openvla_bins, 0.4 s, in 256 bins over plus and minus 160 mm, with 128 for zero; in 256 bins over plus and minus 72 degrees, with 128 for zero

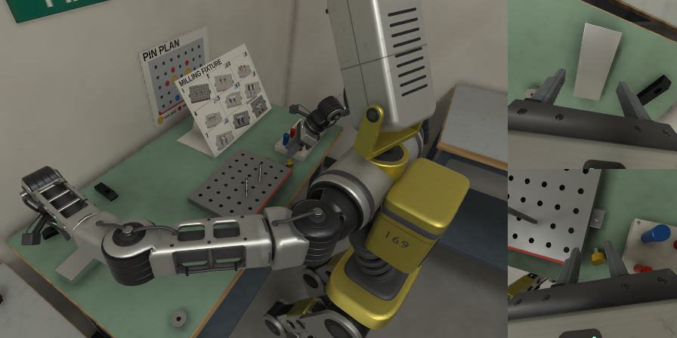R 121 -64 1062, -54 58 61, 11 -67 74, 38. L -435 185 767, -2 73 68, -90 -32 31, 83. Base. Camera 740, 2 -74 -67

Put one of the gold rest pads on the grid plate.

133 136 135 129 120 129 93 128 128 128 128 128 128 191 128 128 128
